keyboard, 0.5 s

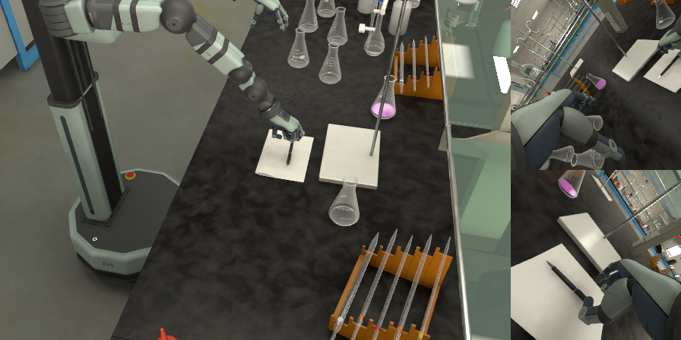R 102 1006 1182, -1 100 0, 98 1 -21, 19, tips 14 17 90, 14 61 91, 5 36 62, -8 34 55. L 46 787 1478, 0 100 0, -98 0 21, 81, tips 13 10 103, 18 -89 104, 3 -89 105, -11 -90 102. Camera 1868, 0 69 72, 100 -1 0

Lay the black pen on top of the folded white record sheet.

R> a99 r74 s4
